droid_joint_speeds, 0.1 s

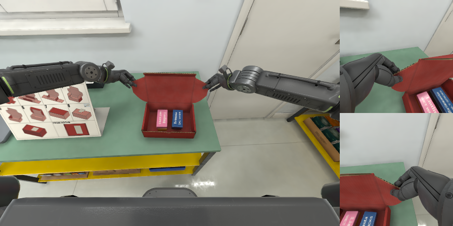R joints 87 60 -100 110 55 -37 103, 570 -163 957, 12 66 -74, 94 -31 -13, 0, tips 13 32 104, 16 42 105, 4 43 104, -10 42 102, -23 40 92. L joints 100 53 -118 94 111 -21 45, 590 165 954, -9 -69 -72, -99 -1 14, 0, tips 13 -33 104, 19 -43 105, 4 -43 105, -11 -42 103, -23 -40 92. Torso joints 705. Base. Head 0 54. Camera 127 0 1365, 58 0 -81, 0 -100 0

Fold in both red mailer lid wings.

[-0.09, -0.03, 0.09, 0.19, -0.49, -0.35, 0.58, 1.00, 0.000, 0.000, 0.000, 0.000, 0.000, 0.000, 0.000, 0.000, 0.000, 0.000, 0.000, 0.000, 0.000, 0.000, 0.000, 0.57, -0.10, -0.76, 0.32, -0.86, 0.41, 1.30, 1.00, 0.000, 0.000, 0.000, 0.000, 0.000, 0.000, 0.000, 0.000, 0.000, 0.000, 0.000, 0.000, 0.000, 0.000, 0.000, 0.001, 0.000, 0.000, 0.00, 0.00, 0.00]
